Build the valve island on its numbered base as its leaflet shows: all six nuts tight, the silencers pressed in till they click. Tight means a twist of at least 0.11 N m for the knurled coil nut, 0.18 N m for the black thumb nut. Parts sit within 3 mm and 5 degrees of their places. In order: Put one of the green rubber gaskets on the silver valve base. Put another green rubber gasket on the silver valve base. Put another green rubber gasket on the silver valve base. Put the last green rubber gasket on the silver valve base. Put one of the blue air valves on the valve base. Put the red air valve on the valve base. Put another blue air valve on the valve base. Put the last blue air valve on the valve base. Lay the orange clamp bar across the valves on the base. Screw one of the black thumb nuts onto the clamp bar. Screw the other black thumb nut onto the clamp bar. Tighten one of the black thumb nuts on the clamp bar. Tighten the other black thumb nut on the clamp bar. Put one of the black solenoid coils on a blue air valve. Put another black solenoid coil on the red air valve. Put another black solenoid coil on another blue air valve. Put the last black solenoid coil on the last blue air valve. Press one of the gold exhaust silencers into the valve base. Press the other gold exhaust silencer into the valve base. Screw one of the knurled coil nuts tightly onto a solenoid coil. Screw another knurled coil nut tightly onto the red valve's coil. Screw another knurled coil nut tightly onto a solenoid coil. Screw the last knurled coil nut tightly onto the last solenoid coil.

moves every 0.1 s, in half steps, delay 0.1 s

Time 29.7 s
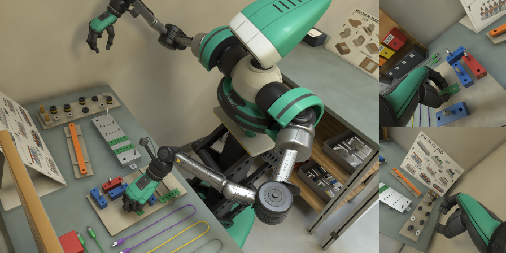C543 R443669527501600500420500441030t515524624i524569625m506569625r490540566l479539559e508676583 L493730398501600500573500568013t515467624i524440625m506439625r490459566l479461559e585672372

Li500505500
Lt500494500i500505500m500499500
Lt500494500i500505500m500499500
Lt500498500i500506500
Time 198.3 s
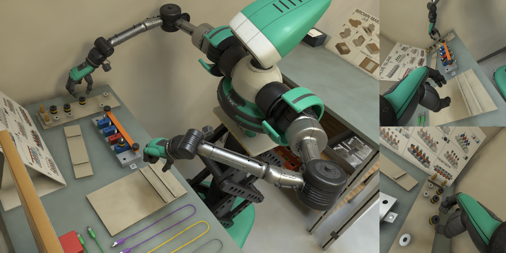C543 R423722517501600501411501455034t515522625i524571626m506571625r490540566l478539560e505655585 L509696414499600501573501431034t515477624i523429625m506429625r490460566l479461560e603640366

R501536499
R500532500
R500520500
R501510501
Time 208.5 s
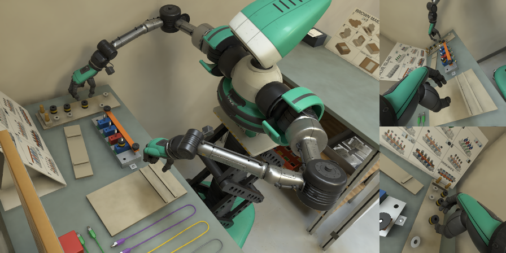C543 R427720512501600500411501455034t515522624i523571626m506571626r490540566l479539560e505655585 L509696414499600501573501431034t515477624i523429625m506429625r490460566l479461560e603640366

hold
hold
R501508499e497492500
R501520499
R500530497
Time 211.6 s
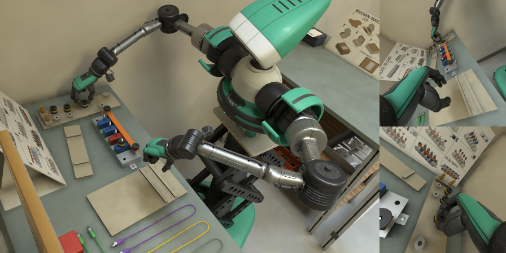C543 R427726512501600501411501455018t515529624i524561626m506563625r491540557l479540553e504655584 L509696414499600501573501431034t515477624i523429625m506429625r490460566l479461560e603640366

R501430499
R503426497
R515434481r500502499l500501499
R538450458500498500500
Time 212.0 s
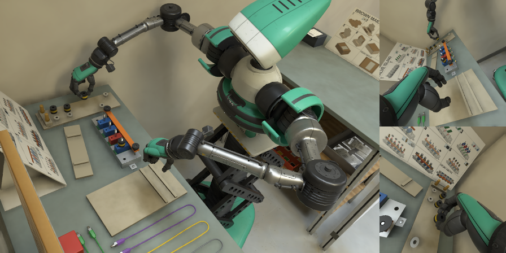C543 R427712512500600501411501455018t515529624i524561626m506563625r490541557l478541552e505653586 L509696414499600501573501431034t515477624i523429625m506429625r490460566l479461560e603640366

R561466430500496500500
R577478409500496500500
R588484397501494499500
R589486396501494499500e465486458
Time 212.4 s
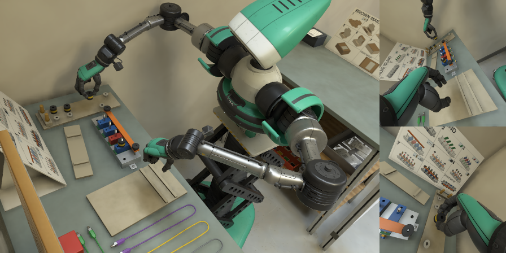C543 R440706496500600501412500453018t515529624i524561626m506563625r490543556l478542551e502653582 L509696414499600501573501431034t515477624i523429625m506429625r490460566l479461560e603640366

R589486396500494500500e462482448
R589484396499494499500e459480440
R586490401
R576496411500496500500
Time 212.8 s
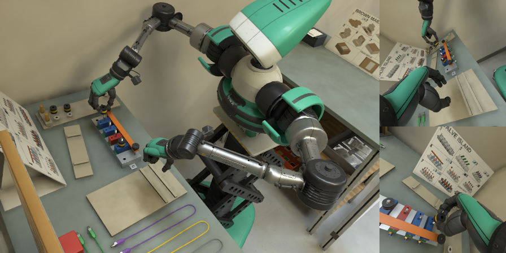C543 R458703475501600501414501449018t515529624i524561626m506563625r490543556l478542551e493649570 L509696414499600501573501431034t515477624i523429625m506429625r490460566l479461560e603640366

R558506432500496500500
R533514462
R512516487
hold
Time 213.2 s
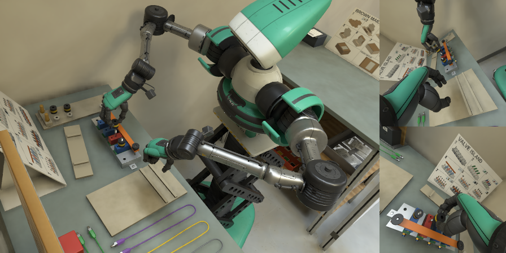C543 R467705463500600501415501448018t515529624i524561626m506563625r490543556l478542551e489649562 L509696414499600501573501431034t515477624i523429625m506429625r490460566l479461560e603640366

hold
hold
hold
hold
hold
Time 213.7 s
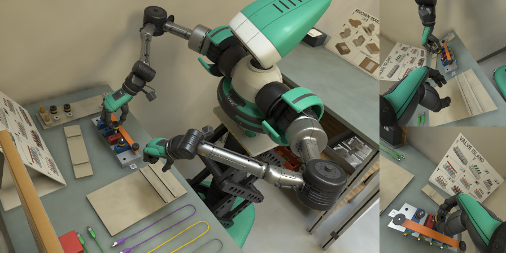C543 R467705463501600501415501448018t515529624i524561626m506563625r490543556l478542551e489649562 L509696414499600501573501431034t515477624i523429625m506429625r490460566l479461560e603640366

hold
R501500501
R503504500
R503512500
R501520499
R500526500
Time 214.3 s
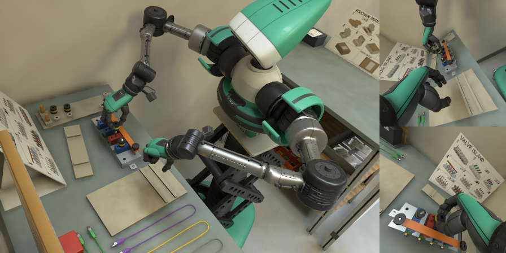C543 R468707463501600501415501448018t515529624i524561626m506563625r490543556l478542551e489650562 L509696414499600501573501431034t515477624i523429625m506429625r490460566l479461560e603640366

R500530500
R500532500
R500530500
R500524500
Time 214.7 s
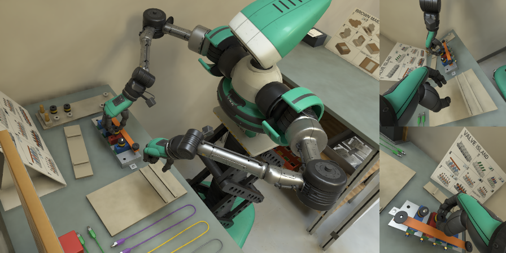C543 R468713463501600501415501448017t515529624i524561626m506563625r490543556l478542551e489653561 L509696414499600501573501431034t515477624i523429625m506429625r490460566l479461560e603640366

R500518500e499500499
hold
hold
R501500501
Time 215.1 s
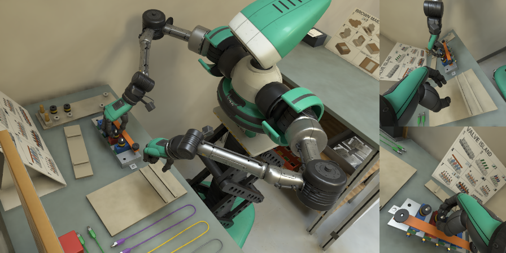C543 R468716463501600501415501448017t515529624i524561626m506563625r490543556l478542551e489653561 L509696414499600501573501431034t515477624i523429625m506429625r490460566l479461560e603640366

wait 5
R500502500
hold
hold
Rt501509498i499495499m500496499
R500500500t500503500i500498500m500499500
Rt500499500i500501500m500501500
Rt500499500i500501500m500501500
R501500501t500498500i500502500m500502500
Rt500498500i500503500m500503500
Rt500495500i500507500m500506500r500499501l500499501
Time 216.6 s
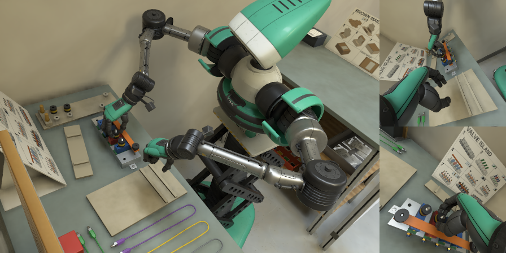C543 R468716463501600501415501448022t515527625i524563626m506565625r490543556l478542551e489653561 L509696414499600501573501431034t515477624i523429625m506429625r490460566l479461560e603640366

Ri500508500m500506500r500497503l501498503
Rr500498506l501498505
R500498500r500499504
R500490500r500500503
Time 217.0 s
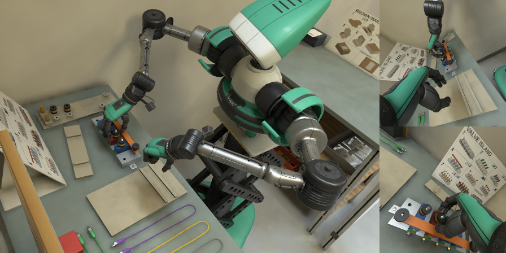C543 R468716463501600501415501448034t515522624i524571626m506571625r490540561l479539556e489653561 L509696414499600501573501431034t515477624i523429625m506429625r490460566l479461560e603640366

R500478500r500500502l500500502
R500460500r500500502
R499446501r500500502l500500502
R488444508501496501500r500500502l500500502
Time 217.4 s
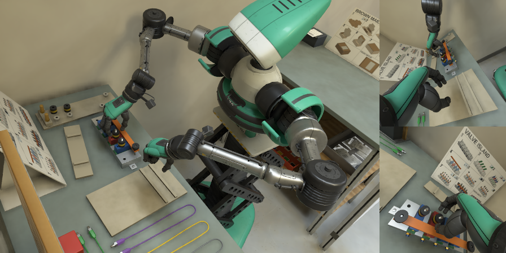C543 R468709463501600501415501448034t515522624i524571626m506571625r490540563l479539558e489651562 L509696414499600501573501431034t515477624i523429625m506429625r490460566l479461560e603640366

R475454517500492500500r500500502
R448482535501484499500r500500502
R423506552500476500500e525504552
R406524566500470500500e528508553
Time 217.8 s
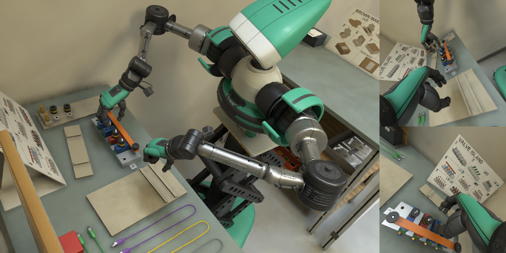C543 R461704468501600502419501441034t515522624i524571626m506571625r490540565l478539559e492650569 L509696414499600501573501431034t515477624i523429625m506429625r490460566l479461560e603640366

R398530572500468500500
R397534574500468500500
R397536574500468500500
R395532572499468501500
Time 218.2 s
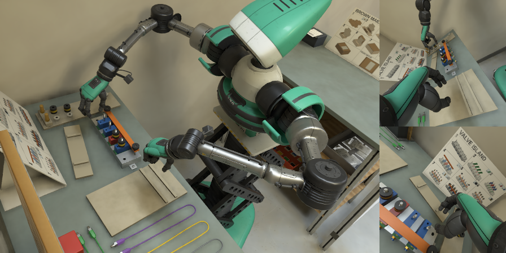C543 R438711485501600502436502423034t515522624i524571626m506571625r490540566l478539559e496653575 L509696414499600501573501431034t515477624i523429625m506429625r490460566l479461560e603640366

R397532571499468501500
R400532568500468503500
R407528564500470503500
R431522549500478503500
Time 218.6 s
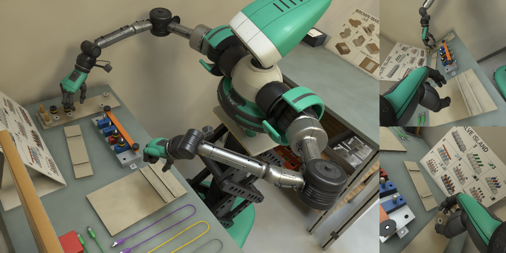C543 R418718499501600501455501411034t515522624i524571626m506571625r490540566l478539559e493657570 L509696414499600501573501431034t515477624i523429625m506429625r490460566l479461560e603640366

R454514533501486501500e482506468
R479506516501492501500
hold
R500498500
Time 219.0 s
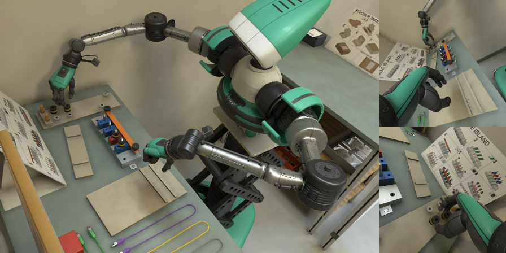C543 R412720503501600501461501408034t515522624i524571626m506571625r490540566l478539559e491658565 L509696414499600501573501431034t515477624i523429625m506429625r490460566l479461560e603640366

hold
hold
hold
R499510501
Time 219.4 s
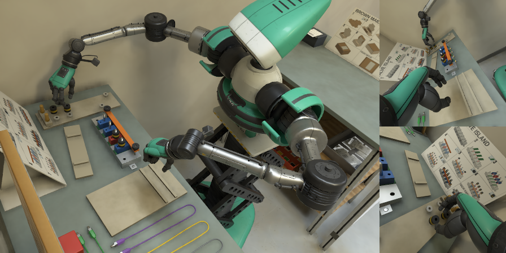C543 R412720503500600501461501408034t515522624i524571626m506571625r490540566l478539559e491658565 L509696414499600501573501431034t515477624i523429625m506429625r490460566l479461560e603640366

R499520501499502499500
R499530501
R500534500
R500530500
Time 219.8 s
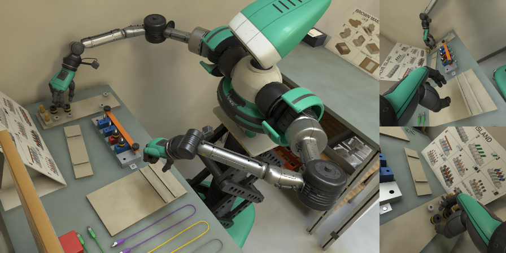C543 R412726503501600500460501408034t515522624i524571626m506571625r490540566l478539559e490660564 L509696414499600501573501431034t515477624i523429625m506429625r490460566l479461560e603640366

R500520500
R500510500
hold
hold
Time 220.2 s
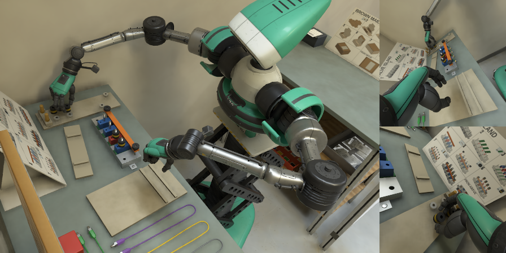C543 R411728503501600500460501408034t515522624i524571626m506571625r490540566l478539559e490661564 L509696414499600501573501431034t515477624i523429625m506429625r490460566l479461560e603640366

hold
Rt500506500i499493500m500495500
hold
Ri500492499m500495500
Rt500505500i500492499m500495500
Rt500505500m500495500
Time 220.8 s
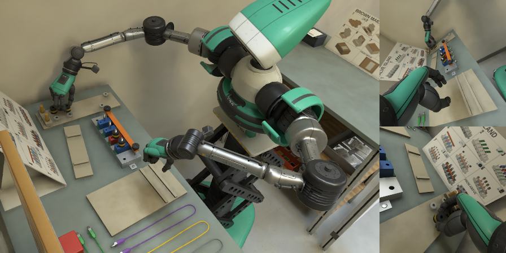C543 R411728503501600500460501408022t515527625i524564626m506566625r490540566l478539559e490661564 L509696414499600501573501431034t515477624i523429625m506429625r490460566l479461560e603640366

Rt501500500i500499500m500495500
Rm500495500
Rt501500499m500494499
Rt500504499i499497499m500499499
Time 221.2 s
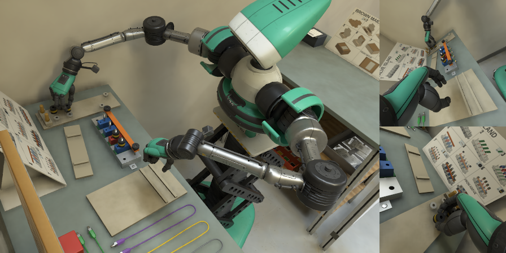C543 R411728503501600500460501408020t515526625i524562626m506559626r490540566l478539559e490661564 L509696414499600501573501431034t515477624i523429625m506429625r490460566l479461560e603640366

Rt500510498i499495499m500499499r500500499
Rt500514497i499494498m500498498r500500497l501500497
R501494499t501515497i499493498m500495498
R501484499t502513497r500500497
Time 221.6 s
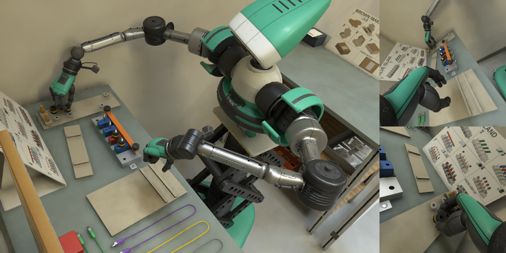C543 R411728503501600500460501408017t514528624i524562626m506560625r490540564l479539558e490661564 L509696414499600501573501431034t515477624i523429625m506429625r490460566l479461560e603640366

R501468499m500494498r500500497l501501498
R501450499l501501498
R515440492501506499500r500500497l500500498
R539440478501514499500r500500497l500500498
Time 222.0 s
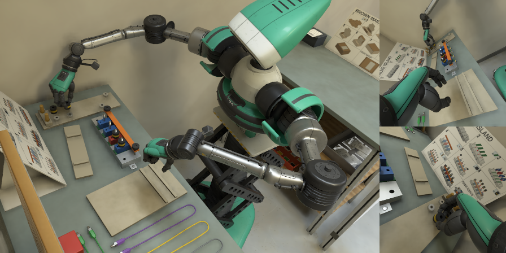C543 R412720502501600501459501409017t515529625i524562626m506560625r490540560l479540554e491658566 L509696414499600501573501431034t515477624i523429625m506429625r490460566l479461560e603640366

R567450461500524500500
R592458444500532500500r500501498l500501498e528470550
R608466435500538500500e525474540
R616466431499540499500e517480525
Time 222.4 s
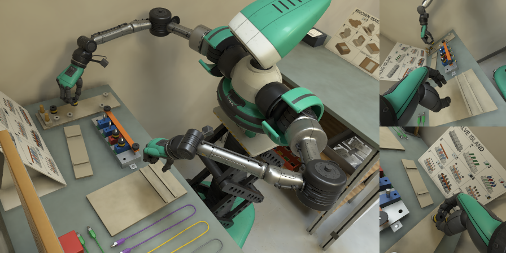C543 R426711494501600501444501417017t515529625i524562626m507560625r491541558l479540552e497653575 L509696414499600501573501431034t515477624i523429625m506429625r490460566l479461560e603640366

R616468431499540499500r499501499l500501499
R616468431499540499500
R606474435499538499500
R589486444499534499500r500501499
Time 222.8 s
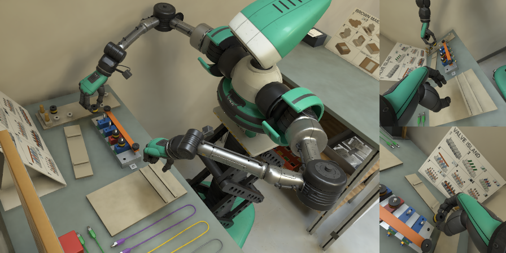C543 R452704478500600500421501439017t515529625i524562626m507560625r490542557l478542551e497650575 L509696414499600501573501431034t515477624i523429625m506429625r490460566l479461560e603640366

R563500462500524497500
R535508479500512497500
R515510492
hold
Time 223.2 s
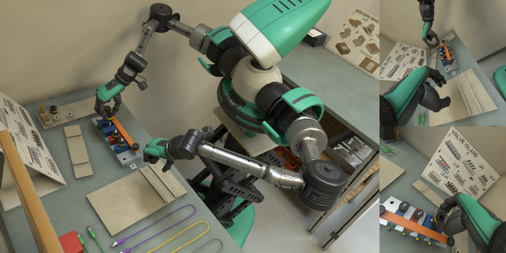C543 R460705473501600500415501448017t515529625i524562626m507560625r490542556l478542551e494650571 L509696414499600501573501431034t515477624i523429625m506429625r490460566l479461560e603640366

R500502500500500500500
R500500500
hold
hold
hold
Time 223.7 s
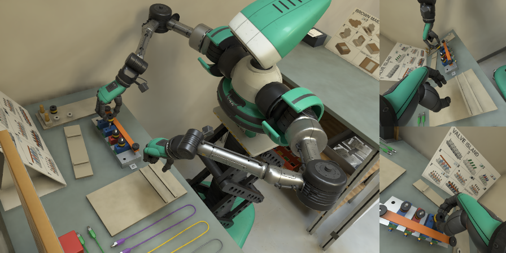C543 R460706473501600500415501448017t515529625i524562626m507560625r490542556l478542551e494650571 L509696414499600501573501431034t515477624i523429625m506429625r490460566l479461560e603640366

hold
R500504500
R500512500499500501500
R500522500
R500528500
R500532500e499502499
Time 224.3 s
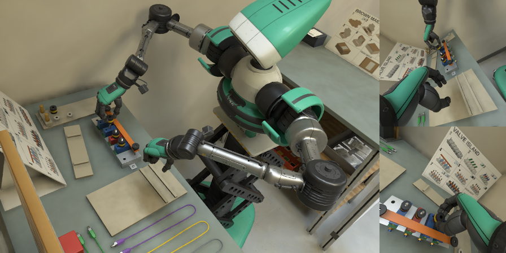C543 R460710473501600500415500448017t515529625i524562626m507560625r490542556l478542551e494651571 L509696414499600501573501431034t515477624i523429625m506429625r490460566l479461560e603640366

R500534500
R500528500
R501526501
R500514500
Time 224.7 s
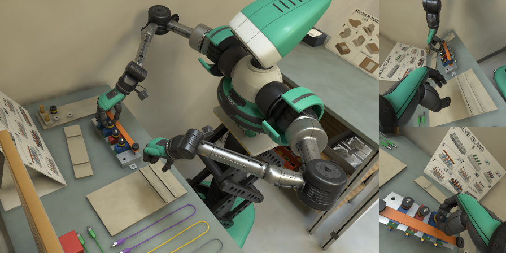C543 R460716473501600500415501448017t515529625i524562626m507560625r490542556l478542551e493652570 L509696414499600501573501431034t515477624i523429625m506429625r490460566l479461560e603640366

hold
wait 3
R500500500t501506499i499496499m500497499
R500498500t501500500i500499500m500499500
Rt500499500i500501500m500501500
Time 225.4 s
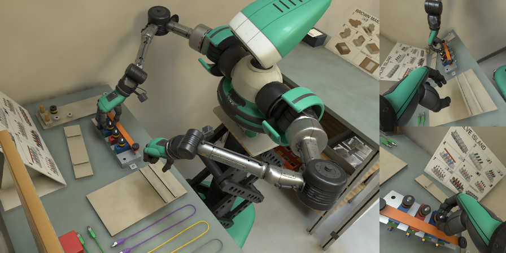C543 R460716473501600500415500448018t515528625i524562626m507560626r490542556l478542551e493653570 L509696414499600501573501431034t515477624i523429625m506429625r490460566l479461560e603640366

Rt500499500i500502500m500502500
Rt500499500i500503500m500503500
Rt500498500i500503500m500503500
Rt500493500i500508500m500510500r500500503l500499501
Rt500494500r500499504l500498505
